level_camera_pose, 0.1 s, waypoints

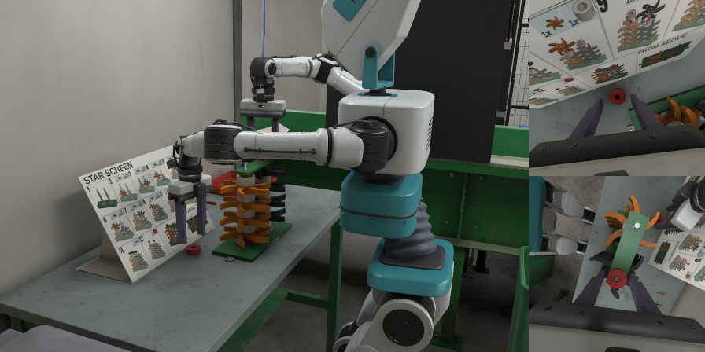R -2 371 1536, 0 100 0, -97 0 24, 58. L -203 571 1383, 0 100 0, 59 0 81, 65. Base. Camera 630, 0 27 96, 100 -1 0
R500593634500600500403500524058 L449643596500600500559500581065 B500500500

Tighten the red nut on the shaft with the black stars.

R500593634500600500400500499058 L449643596500600500558500581065 B501500500
